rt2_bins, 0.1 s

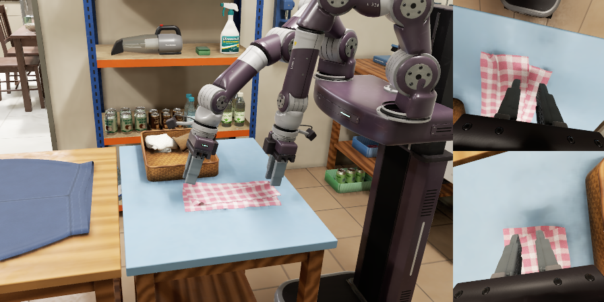R 579 41 868, 30 9 -95, 1 -100 -9, 26. L 353 83 864, 14 -4 -99, 0 100 -4, 28. Base. Camera 755 1064 1398, -24 -89 -40, -97 25 3

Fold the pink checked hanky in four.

0 131 140 126 123 125 127 190 128 135 126 126 121 128 178 128 128 128
